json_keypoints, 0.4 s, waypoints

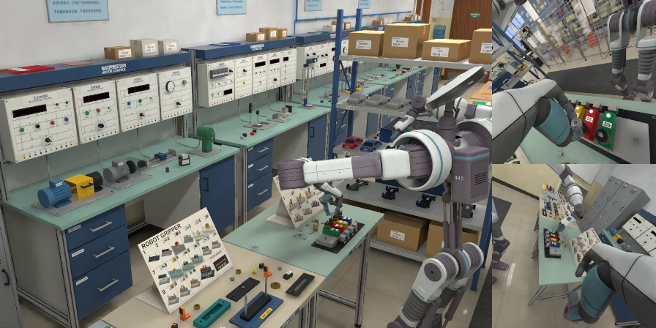R 598 -401 384, 0 0 -100, 17 99 0, 22, tips 24 29 133, 25 88 135, 9 54 92. L 514 162 135, 0 -1 -100, 36 93 0, 8, tips 23 -38 153, 24 -77 155, 9 -55 78. Base. Camera -1105 1653 1169, 81 -49 -34, -52 -86 0
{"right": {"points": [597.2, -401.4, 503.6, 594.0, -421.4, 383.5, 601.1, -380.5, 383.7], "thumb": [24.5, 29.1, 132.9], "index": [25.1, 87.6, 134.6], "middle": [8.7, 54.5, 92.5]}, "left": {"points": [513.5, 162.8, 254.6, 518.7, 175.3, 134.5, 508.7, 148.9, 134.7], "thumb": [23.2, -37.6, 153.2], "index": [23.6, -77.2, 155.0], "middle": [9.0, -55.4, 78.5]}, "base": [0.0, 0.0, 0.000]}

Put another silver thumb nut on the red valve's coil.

{"right": {"points": [597.9, -401.0, 504.0, 594.3, -421.3, 384.0, 601.4, -380.0, 384.1], "thumb": [24.6, 28.4, 133.8], "index": [25.0, 87.6, 134.5], "middle": [8.7, 53.8, 92.2]}, "left": {"points": [514.4, 162.7, 247.6, 517.7, 170.3, 127.4, 510.6, 151.6, 127.7], "thumb": [24.8, -55.0, 148.0], "index": [26.7, -59.8, 149.0], "middle": [9.0, -54.6, 79.0]}, "base": [0.1, -0.1, 0.000]}
